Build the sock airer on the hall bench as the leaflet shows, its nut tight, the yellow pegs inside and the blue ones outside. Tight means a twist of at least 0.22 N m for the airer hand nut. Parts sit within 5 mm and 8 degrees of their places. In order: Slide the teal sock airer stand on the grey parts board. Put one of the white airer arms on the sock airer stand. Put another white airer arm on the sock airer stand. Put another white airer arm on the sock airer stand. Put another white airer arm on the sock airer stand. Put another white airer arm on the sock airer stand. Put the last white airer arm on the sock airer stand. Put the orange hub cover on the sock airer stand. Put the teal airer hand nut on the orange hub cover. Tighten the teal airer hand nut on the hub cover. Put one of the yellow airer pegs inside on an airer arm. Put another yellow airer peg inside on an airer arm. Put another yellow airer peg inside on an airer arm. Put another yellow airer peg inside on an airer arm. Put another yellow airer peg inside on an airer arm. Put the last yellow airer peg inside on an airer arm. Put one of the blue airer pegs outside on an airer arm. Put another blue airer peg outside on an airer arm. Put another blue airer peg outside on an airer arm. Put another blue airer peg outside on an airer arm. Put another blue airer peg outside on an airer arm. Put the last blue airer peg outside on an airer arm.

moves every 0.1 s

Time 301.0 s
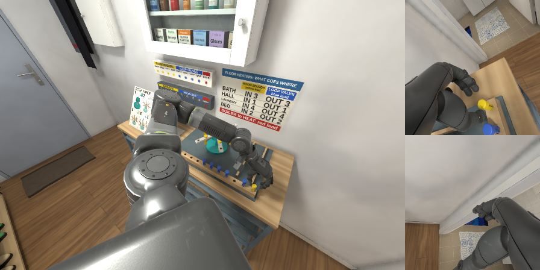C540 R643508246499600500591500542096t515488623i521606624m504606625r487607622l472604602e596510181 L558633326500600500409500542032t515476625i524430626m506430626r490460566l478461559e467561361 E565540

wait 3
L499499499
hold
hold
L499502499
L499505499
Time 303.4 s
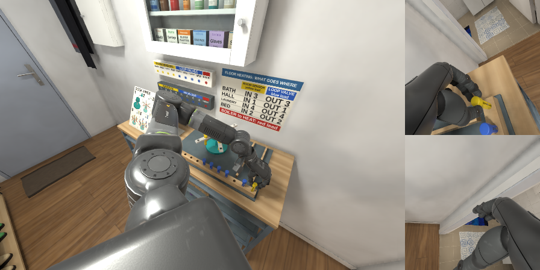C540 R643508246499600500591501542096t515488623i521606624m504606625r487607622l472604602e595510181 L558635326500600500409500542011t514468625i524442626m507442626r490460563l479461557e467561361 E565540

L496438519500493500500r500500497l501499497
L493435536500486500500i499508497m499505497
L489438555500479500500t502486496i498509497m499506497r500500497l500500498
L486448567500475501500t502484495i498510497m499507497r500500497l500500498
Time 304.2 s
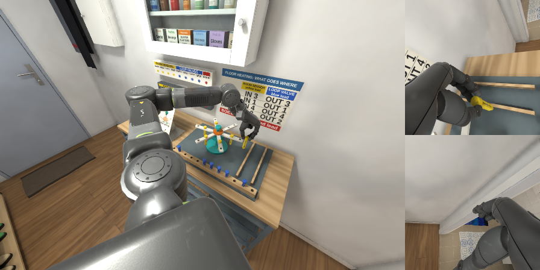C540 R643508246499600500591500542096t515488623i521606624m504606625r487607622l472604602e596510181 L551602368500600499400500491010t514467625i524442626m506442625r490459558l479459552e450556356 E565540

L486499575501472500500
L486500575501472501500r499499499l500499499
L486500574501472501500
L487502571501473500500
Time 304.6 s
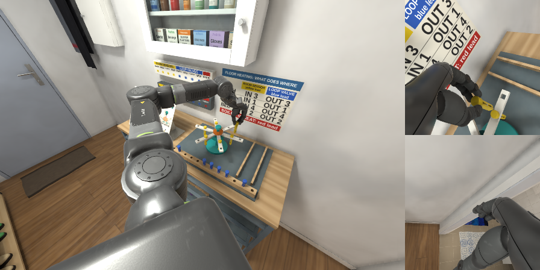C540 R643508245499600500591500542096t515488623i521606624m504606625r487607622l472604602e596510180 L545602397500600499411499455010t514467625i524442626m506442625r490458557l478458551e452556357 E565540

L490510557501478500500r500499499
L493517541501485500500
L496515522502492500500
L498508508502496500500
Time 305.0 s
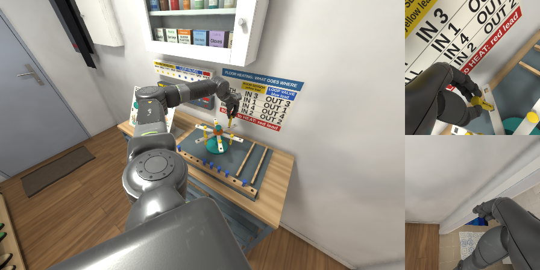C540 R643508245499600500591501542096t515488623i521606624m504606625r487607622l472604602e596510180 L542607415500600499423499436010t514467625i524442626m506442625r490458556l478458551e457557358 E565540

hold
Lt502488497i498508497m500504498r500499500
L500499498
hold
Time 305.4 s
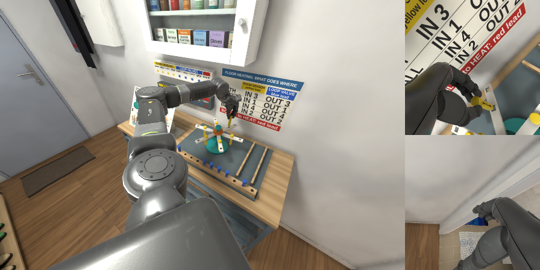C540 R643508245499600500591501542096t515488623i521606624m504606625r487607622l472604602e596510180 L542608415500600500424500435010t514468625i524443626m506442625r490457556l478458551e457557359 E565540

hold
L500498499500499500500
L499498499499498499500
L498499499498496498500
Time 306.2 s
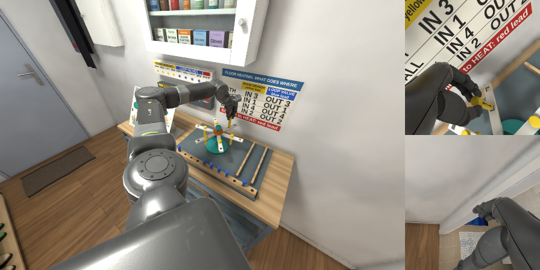C540 R643508245499600500591501542096t515488623i521606624m504606625r487607622l472604602e596510180 L542609415503600498428501430010t514468625i524443626m506442625r490457556l478458551e456557358 E565540

L500505498500500500500
L500503499
L499501499
L499500498
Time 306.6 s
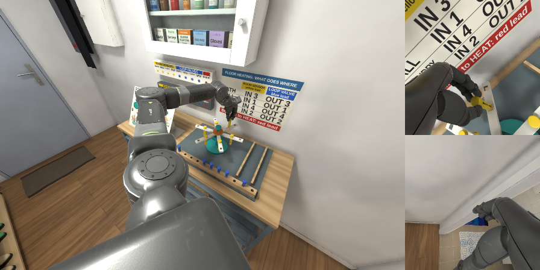C540 R643508245499600500591501542096t515488623i521606624m504606625r487607622l472604602e596510180 L542611415503600498428500430010t514468625i524443626m506442625r490457556l478458551e456557358 E565540

hold
hold
hold
L500501499
L500505499
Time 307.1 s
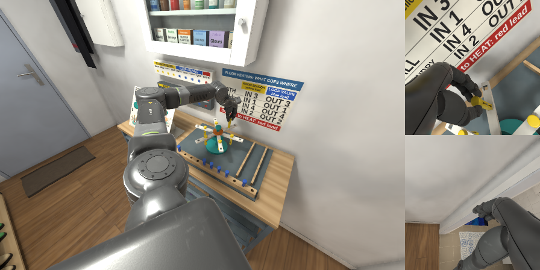C540 R643508245499600500591501542096t515488623i521606624m504606625r487607622l472604602e596510180 L542612415503600498428501430010t514468625i524443626m506442625r490457556l478458551e456557358 E565540

L500513499
L499520498
L499524498
L499523499t501491497i499506498m500503499
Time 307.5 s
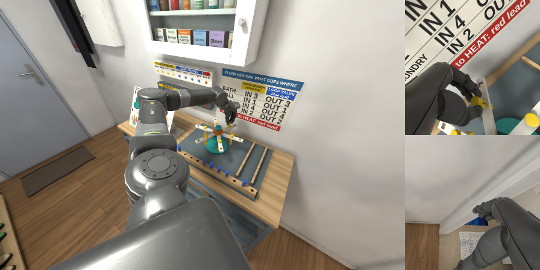C540 R643508245499600500591501542096t515488623i521606624m504606625r487607622l472604602e596510180 L542619415503600497428500431010t514468625i524443626m506442625r490457556l478458551e457558359 E565540

L500517499t500497499i499502499m500501499
L500511499t500501500i500499500m500499500
Lt500501500i500498500m500499500
L499499498t500502500i500498500m500498500
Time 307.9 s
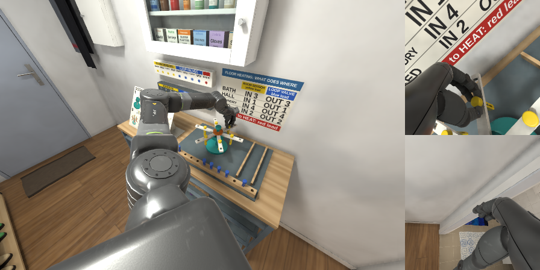C540 R643508245499600500591501542096t515488623i521606624m504606625r487607622l472604602e596510180 L542624415503600498428501430013t514469625i525441626m506441625r490457556l478458551e458559359 E565540

L498493498t500502500i500497500m500497500
L496485497500498500500t500502500m500497500
L487470494500493500500t501506500i500492500m500493500r500501502l500501501
L473458488500486501500t501500500i499497500m500498500r500500504l501502506
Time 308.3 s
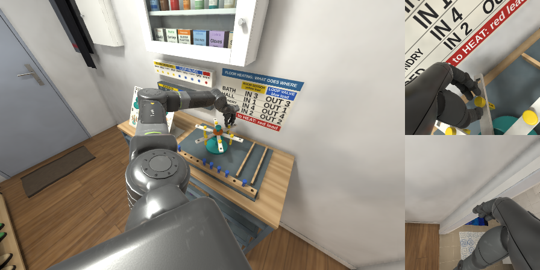C540 R643508245499600500591501542096t515488623i521606624m504606625r487607622l472604602e596510180 L540619414503600497430500428020t514472625i525437626m506437625r490457556l478458551e455558358 E565540

L454459481500476501500t501503499i499494499m500495500r500501505l500501504
L439470475500467501500t500499499i499499499m500499500r500501503l500501503
L430485472499462502500t500502500i500497500m500496500r500503504l501502503e451491473
L427494471499461502500i500498500l501502503e454494470
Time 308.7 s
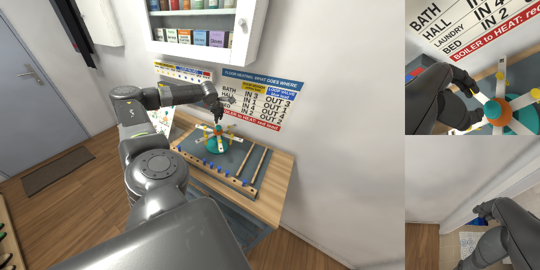C540 R643508245499600500591501542096t515488623i521606624m504606625r487607622l472604602e596510180 L520608407503600499463500407026t515474624i523433625m506433625r490459561l478461556e438553350 E565540

L427503471499460502500t500502500r500502503
L427510471500460502500t500502500i500498500m500498500r500500502
L427527471500460502500l500499501
L428543471499461502500r500499501
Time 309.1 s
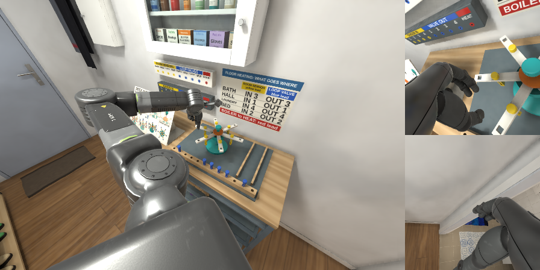C540 R643508245499600500591501542096t515488623i521606624m504606625r487607622l472604602e596510181 L492612397502600500514500401031t515476624i524430626m506430625r490460565l479462558e423550338 E565540

L433554473499464502500r500499501l500499501e485497483
L442554476500468502500r500500501
L461540484500478501500l500500501
L478524491500487501500
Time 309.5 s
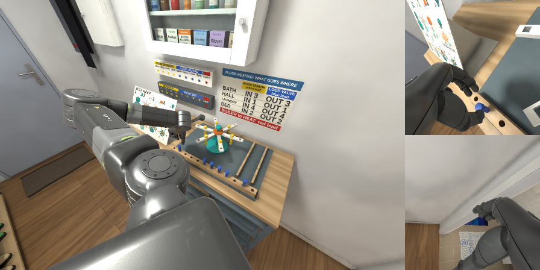C540 R643508245500600500591500542096t515488623i521606624m504606625r487607622l472604602e596510181 L470631388500600500553500415031t514476624i524430626m506430625r490460566l479461559e419549334 E565540

L492509496
hold
hold
hold
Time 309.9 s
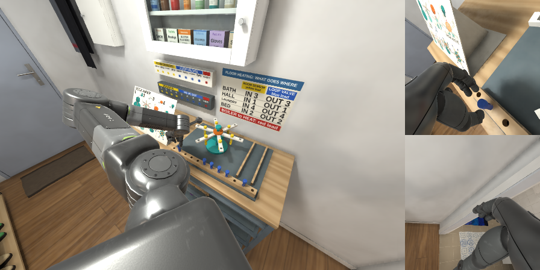C540 R643508245500600500591500542096t515488623i521606624m504606625r487607622l472604602e596510181 L467633387500600500557500418031t514476624i524430626m506430625r490460566l479461560e419549334 E565540

hold
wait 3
L502499499
hold
hold
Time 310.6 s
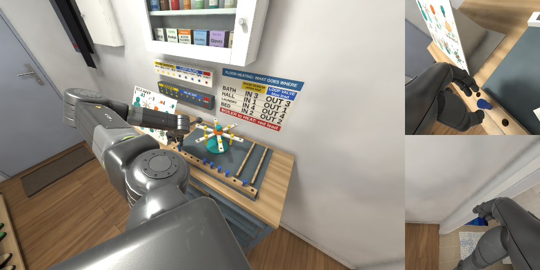C540 R643508245500600500591500542096t515488623i521606624m504606625r487607622l472604602e596510181 L468633387500600500557500418031t514476624i524430626m506430625r490460566l479461560e419549334 E565540

hold
L500501500
L500505499
L500510499
L500513498
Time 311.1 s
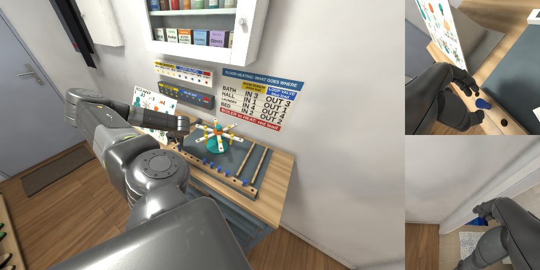C540 R643508245500600500591500542096t515488623i521606624m504606625r487607622l472604602e596510181 L467635387500600500557500418031t514476624i524430626m506430625r490460566l479461560e420549335 E565540

L500511499
L500508499t501497500i500504500m500503500
Lt501494500i500506500m500505500
Li500506500
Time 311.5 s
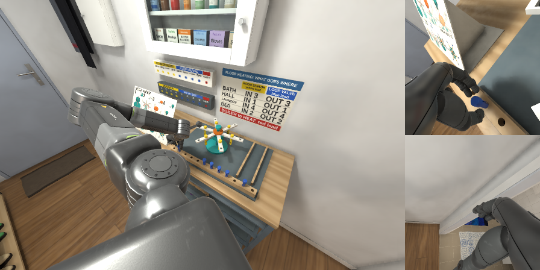C540 R643508245500600500591500542096t515488623i521606624m504606625r487607622l472604602e596510181 L467639387500600500557500418026t515474624i524433626m506432625r490460566l479461560e421549336 E565540

Lt500495500i500506500m500505500
Lt500496500i500506500m500505500
Lt500496500i500506500m500505500
Lt500496500i500506500m500505500
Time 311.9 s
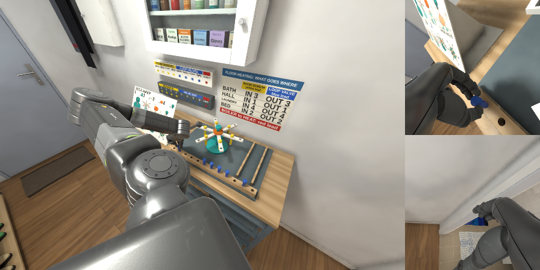C540 R643508245500600500591500542096t515488623i521606624m504606625r487607622l472604602e596510181 L467639387500600500557500418015t515469625i524440626m506439625r490460566l479461560e421549336 E565540

Lt499500500i500501500m500505500
L501498499i500501499m500505500
L501494499t500495498i499505498m500501499
L501486499t501488497i499507498m500502498r500499498l500500498
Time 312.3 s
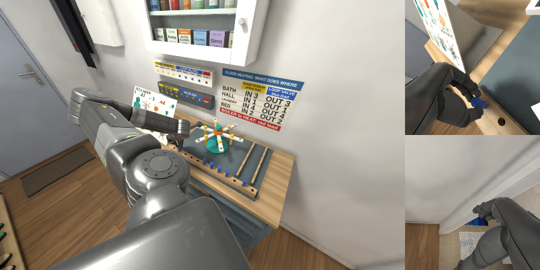C540 R643508245500600500591500542096t515488623i521606624m504606625r487607622l472604602e596510181 L467639387500600500557500418013t515470625i524442626m506442626r490460566l479461560e421549336 E565540

L502469501t501485496i499507498m500502498r500500497l501500497
L505452504500502500500t502487497m500504498e487496485
L517439513500508500500t502489497i498507498r500500497l501499497e491498490
L529435525500514500500t502488497i498508498m500506498r500500497e501501502
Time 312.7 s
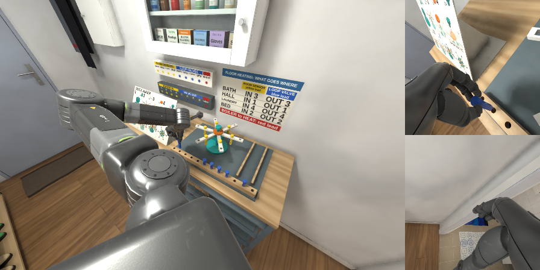C540 R643508245500600500591500542096t515488623i521606624m504606625r487607622l472604602e596510181 L470623389500600500554500416011t515467624i524442626m506441625r490460563l479461557e418548332 E565540

L544440538500521500500t502486496i498509497m500506497l501500498e515503518
L553450547500526500500t502485495i498510496r500500497l500500498e525506528
L559468551500529500500m500506497l500500498e533509534
L559483552500529500500i498509497r500500497l500500498
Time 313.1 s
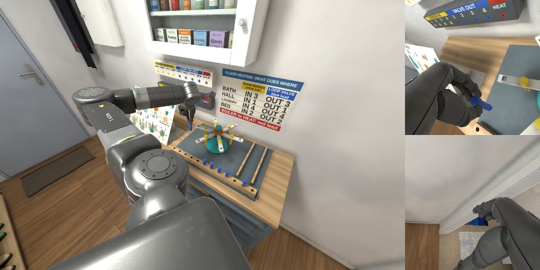C540 R643508246500600500591500542096t515488623i521606624m504606625r487607622l472604602e596510181 L488604406500600499525499403010t515467624i524443626m506442625r491460559l479460554e426550341 E565540

L559494552501529500500t503485495r500499497l500499498
L558498551501529500500
L557499550501529500500
L553501546501527499500r499499499l500499499
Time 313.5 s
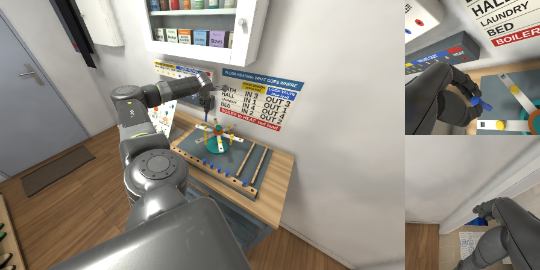C540 R643508245500600500591500542096t515488623i521606624m504606625r487607622l472604602e596510180 L510603425499600498487498401010t515467624i524442626m506442625r491459557l479459552e444554353 E565540

L543507537502521499500
L530514526502515499500
L515512514502508500500i498510496r500498499
L504507505
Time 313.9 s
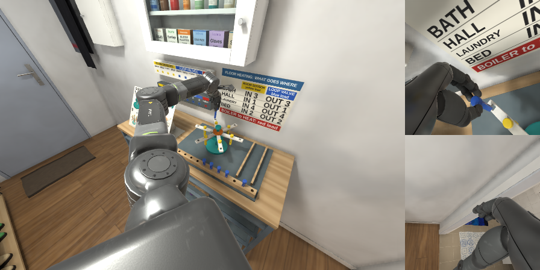C540 R643508245499600500591501542096t515488623i521606624m504606625r487607622l472604602e595510180 L523607437500600499465499406010t515467624i525442626m506442625r490458556l478459551e457557359 E565540

hold
hold
hold
L500499499
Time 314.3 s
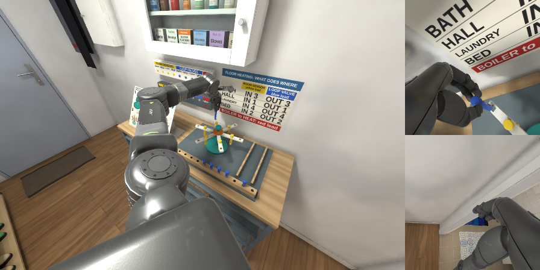C540 R643508245499600500591500542096t515488623i521606624m504606625r487607622l472604602e596510180 L523607437500600500465500406010t515467624i525443626m506442625r490457556l478459551e458558359 E565540

hold
L500499499500499499500
L499498498500497498500
L498499497501496497500
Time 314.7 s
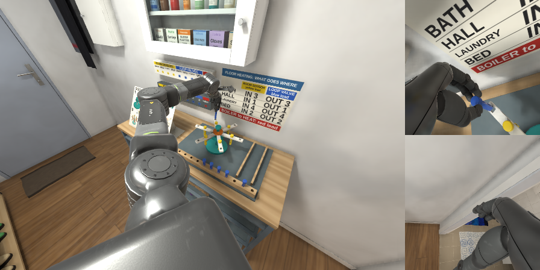C540 R643508245499600500591501542096t515488623i521606624m504606625r487607622l472604602e596510180 L523608437501600500466500406010t515467624i525443626m506442625r490457556l478459551e458558359 E565540

L497501497501495496500
L498503498501496497500
L499504498
L500505498500499499500
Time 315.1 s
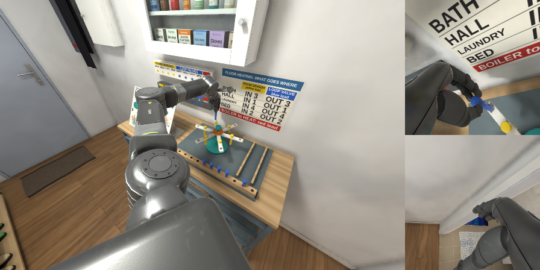C540 R643508245499600500591501542096t515488623i521606624m504606625r487607622l472604602e596510180 L523609437505600501471503404010t515467624i525443626m506442625r490457556l478459551e456557358 E565540

L500505498
L499503499
L499501499
hold
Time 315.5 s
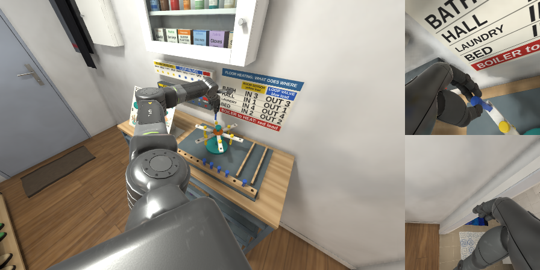C540 R643508245499600500591501542096t515488623i521606624m504606625r487607622l472604602e596510180 L523611437505600501472502404010t515467624i525443626m506442625r490457556l478459551e456558358 E565540

L500499498
hold
hold
Lt504485495i497510496
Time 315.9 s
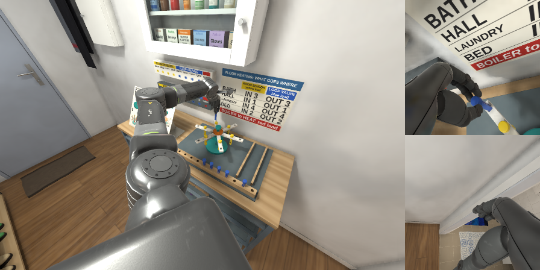C540 R643508245499600500591501542096t515488623i521606624m504606625r487607622l472604602e596510180 L523611437505600501472502404010t515467624i525443626m506442625r490457556l478459551e456558358 E565540

hold
L498498498
hold
hold
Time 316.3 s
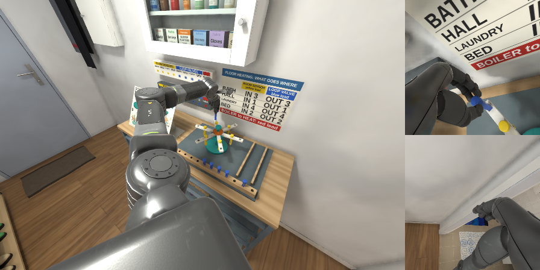C540 R643508245499600500591501542096t515488623i521606624m504606625r487607622l472604602e596510180 L523611437505600501472502404010t517467624i524442626m506442625r490457556l478459551e456558358 E565540

Lt502485495i497511496m500504498
hold
hold
L500501498
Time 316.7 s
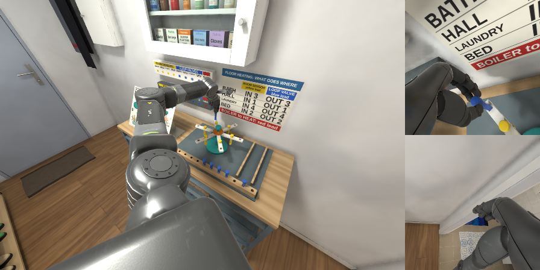C540 R643508245499600500591501542096t515488623i521606624m504606625r487607622l472604602e596510180 L523611437505600501472502404010t517467624i524442626m506442625r490457556l478459551e456558358 E565540

L500505498
L499513498
L499519499
L499524499
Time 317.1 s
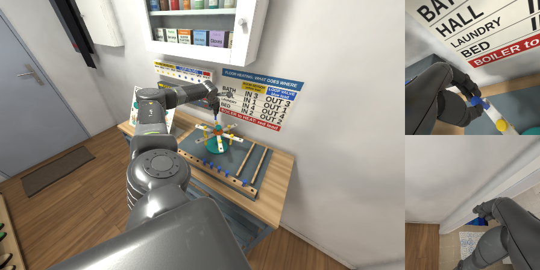C540 R643508245499600500591501542096t515488623i521606624m504606625r487607622l472604602e596510180 L523616437505600501471502404011t516467624i524442626m506442625r490457556l478459551e456558358 E565540

L500524498t501489497i499509497m500503499
L500517498t500496499i500503499m500501500
L499510498t500501500i500499500m500499500
L499504498t500501500i499498500m500499500
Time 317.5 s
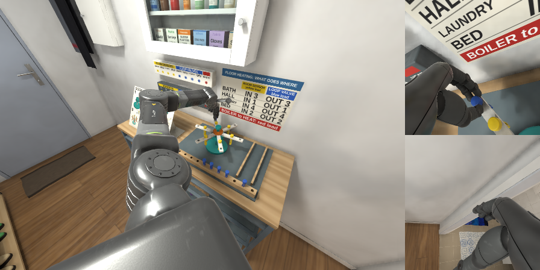C540 R643508245499600500591501542096t515488623i521606624m504606625r487607622l472604602e596510180 L523624437505600501471502404012t516468625i525441626m507441625r490457556l478459551e457559358 E565540

L499499498t500502500i499498500m500498500
L500493498t500502500i499498500m500497500
L499485496500502500500
L496471485500507501500t500505500i500493500m500494500r500501502l500501502
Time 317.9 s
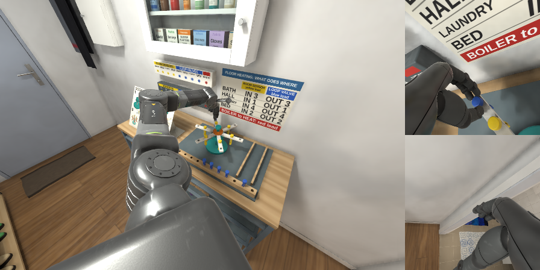C540 R643508245499600500591501542096t515488623i521606624m504606625r487607622l472604602e596510180 L523622436505600501471502404017t516470625i523439626m507438625r490457556l478459551e457559358 E565540

L492460471501514501500t500501500i500497499m500498500r500502506l500502505
L488463451501523501500t499503500i500495499m500496500r500502504l500501504
L484476436501531501500t499501500i500498500r500503504e448485474
L482489426501536502500t499502500i500497500m500497500r500502504l500500502e447487468
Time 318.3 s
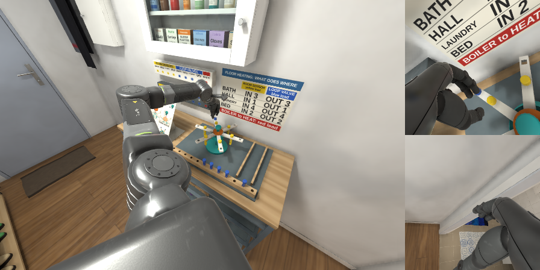C540 R643508245499600500591501542096t515488623i521606624m504606625r487607622l472604602e596510180 L518610421504600501447503415025t515473625i523433625m507434625r490459561l478460555e441553352 E565540

L481496423500538501500t500502500m500498500e453490467
L481503423499538502500t500502500i500498500m500498500e459491467
L481512422499538502500t500502500i500498500m500498500r500500502l501500502e465495468
L482528422499538501500e471498471
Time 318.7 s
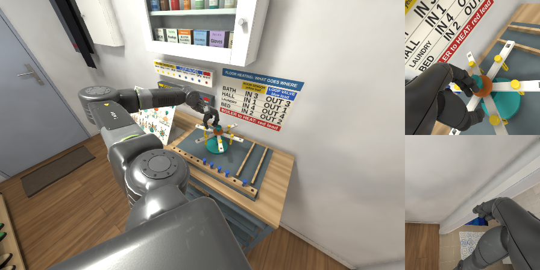C540 R643508245499600500591501542096t515488623i521606624m504606625r487607622l472604602e596510181 L511611392501600501413502451029t515475624i523431625m507431625r490461564l478460557e425550339 E565540

L483544424499538501500r500499501e477504476
L485552433499533501500t500501500m500499500r500499501l500500501e486508485
L488550445499527501500
L492534465499517500500
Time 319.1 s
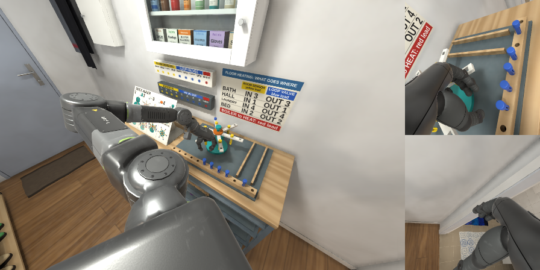C540 R643508245500600500591500542096t515488623i521606624m504606625r487607622l472604602e596510181 L505629367500600501400500492031t515476624i523430625m507430625r490460566l479460559e418551333 E565540

L496517483499509500500l500501501
L499505494
hold
hold
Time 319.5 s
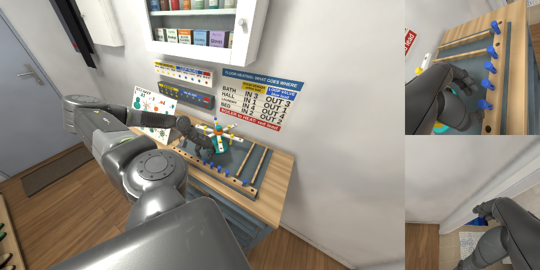C540 R643508245500600500591500542096t515488623i521606624m504606625r487607622l472604602e596510181 L504633363500600500400500500032t515476624i523430625m507430625r490460566l478461560e418552332 E565540

hold
hold
hold
L502500500
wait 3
L500501499
